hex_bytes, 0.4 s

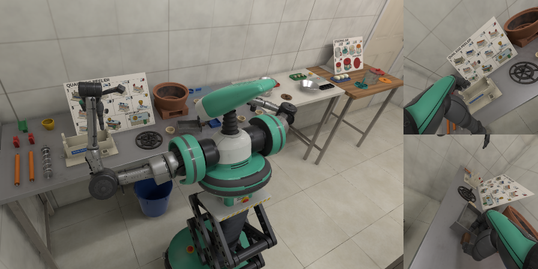R 79 861 1167, -19 98 -4, -95 -20 -22, 14, tips 15 25 124, 15 65 125, 7 44 64, -10 41 57, -21 41 52. L -366 636 834, 0 100 0, 47 0 -88, 96, tips 15 12 123, 21 -106 124, 4 -106 125, -13 -107 122, -28 -104 102. Base. Camera 920, 5 63 77, 100 -9 0

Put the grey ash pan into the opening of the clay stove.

86392479480275CB79FFF80080080080080080080180D7F47F48097FB7FE8047EF800800800800800800000800800800800800800800800800800800800800800800800800800
